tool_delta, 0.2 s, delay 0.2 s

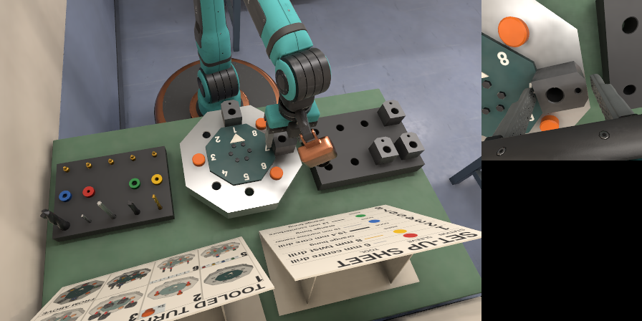R 126 666 416, 0 100 0, 98 0 21, 72. Camera 777, 2 88 47, 100 -3 0

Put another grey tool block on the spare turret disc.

R488556465500500500488
